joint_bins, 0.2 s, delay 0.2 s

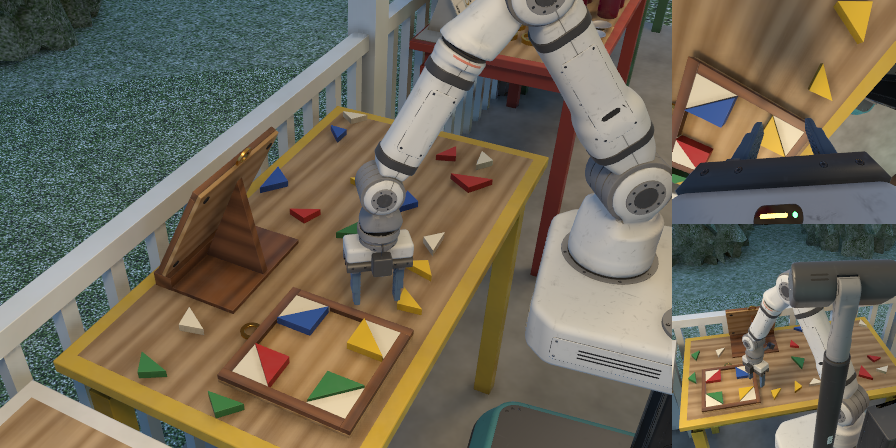R joints -29 27 126 1 27 90, 426 205 78, 0 1 -100, -88 -48 0, 59. Torso joints 505. Base. Camera 142 1140 960, 29 -75 -60, -94 -35 -1

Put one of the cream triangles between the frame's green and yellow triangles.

147 123 139 132 122 125 136 128 128 128 128
